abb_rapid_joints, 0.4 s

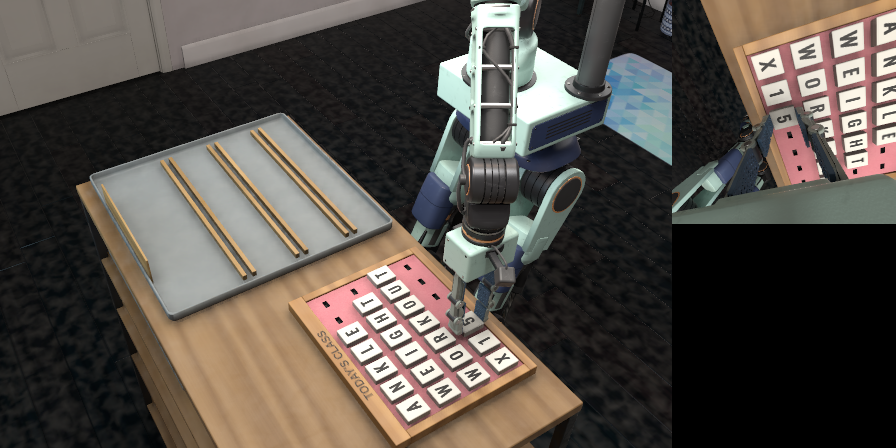R joints -37 45 12 100 -14 36 -32, 381 367 53, 1 1 -100, 100 -1 1, 41. Torso joints 407. Base. Camera 976 943 957, -38 -65 -66, -85 52 -1
MoveAbsJ [-37.3,44.8,11.8,100.2,-14.1,36.1,-32.4], vmax, fine, tool0;
g_MoveTo 40.7;
Set_torso [406.7];
Set_base [0.0,0.0,0.0];

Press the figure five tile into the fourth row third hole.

MoveAbsJ [-37.5,45.3,11.6,101.0,-14.3,35.1,-32.2], vmax, fine, tool0;
g_MoveTo 29.9;
Set_base [-0.1,0.0,0.0];
